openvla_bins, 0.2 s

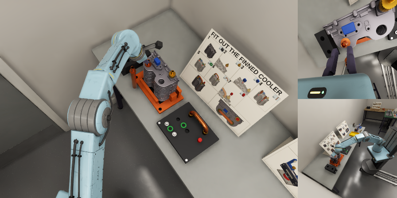R -12 -166 1013, 37 19 91, 41 84 -34, 23. Base. Camera 1081, 0 -42 -91

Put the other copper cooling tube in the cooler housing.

119 131 128 126 118 151 103 128 128 128
